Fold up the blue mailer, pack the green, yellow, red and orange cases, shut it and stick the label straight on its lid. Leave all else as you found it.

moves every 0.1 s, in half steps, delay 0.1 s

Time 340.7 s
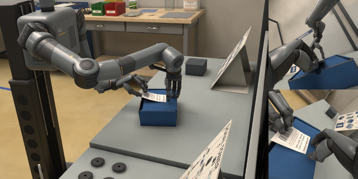C524 R530647552489599488529515595031t517523624i526570625m506570624r485570621e448596502 L501642559577553463442582497009t517472623i524447624m506447624r487448621e420642663

Lt500494499i500502500m500502500r500502500
Lt500499500i500500501m500501500
Lt500501501
Lt500501501i500501500m500501500r500501500
L502494501500500496500
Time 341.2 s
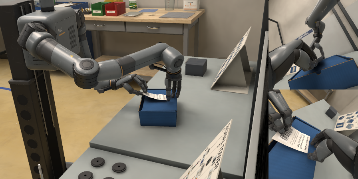C524 R530647552489599488529515595031t517523624i526570625m506570624r485570621e448596502 L501642559577553463442582497000t517465622i524448624m506449624r487452621e420642663

L503482499497500488500t500498500m500502500
L507472499497500483500i500502500
L513466500498500481500t500498500m500502500
R499498497 L516464499498500486500t500498500
R497484492 L516466499500500491500t500497499i500502499
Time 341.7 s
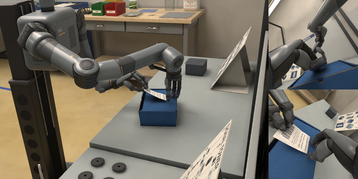C524 R530647552489599488529515595031t517523624i526570625m506570625r485570621e448596502 L502635559582543463452588496000t517465623i524450624m506451624r487452621e422642663

R493470474m500506502 L513470495500502496500t500496499m500502500
R489460450m500498499 L510476489499504497500i500502499
R483466434m500494498 L512484488m500503499
R479478428 L521496493t500496499i500503500
R478492436 L527506495t501495499
